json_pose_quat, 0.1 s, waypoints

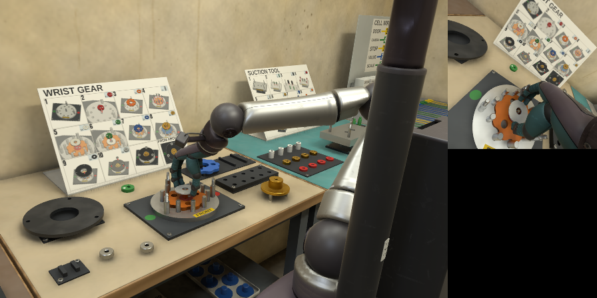R 459 55 910, 4 2 -100, 100 -2 4, 45, tips 15 16 124, 24 76 126, 6 75 125, -10 43 56, -22 42 51. Base. Camera -242 604 1338, 68 -65 -34, -68 -73 5
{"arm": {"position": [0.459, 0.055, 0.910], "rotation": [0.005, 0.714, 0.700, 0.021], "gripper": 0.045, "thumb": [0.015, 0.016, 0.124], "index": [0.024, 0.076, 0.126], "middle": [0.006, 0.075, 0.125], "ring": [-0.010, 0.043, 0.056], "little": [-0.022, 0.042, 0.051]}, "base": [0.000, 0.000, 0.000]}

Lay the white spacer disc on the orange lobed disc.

{"arm": {"position": [0.459, 0.056, 0.902], "gripper": 0.031, "thumb": [0.016, 0.027, 0.123], "index": [0.023, 0.070, 0.125], "middle": [0.006, 0.071, 0.124], "little": [-0.021, 0.041, 0.052]}}
